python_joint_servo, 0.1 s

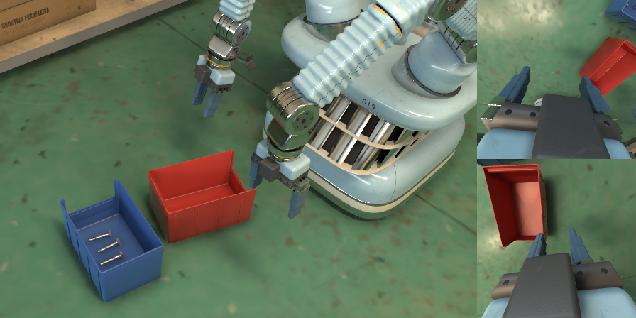R joints -26 47 -35 131 -7 -8 19, 451 -222 253, 26 -6 -96, -19 -98 1, 45. L joints -14 51 -11 85 -16 48 18, 594 139 329, 0 0 -100, 0 -100 0, 94. Torso joints 105. Camera 1249 581 1171, -55 -46 -69, -70 70 9
right.servo_j([-0.447, 0.819, -0.611, 2.291, -0.127, -0.138, 0.332])
right.gripper.move(0.045)
left.servo_j([-0.239, 0.896, -0.186, 1.480, -0.276, 0.834, 0.310])
left.gripper.move(0.094)
torso.move(0.105)

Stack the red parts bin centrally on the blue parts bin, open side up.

right.servo_j([-0.517, 1.032, -0.613, 2.248, 0.036, -0.370, 0.429])
left.servo_j([-0.239, 0.897, -0.186, 1.479, -0.275, 0.835, 0.310])
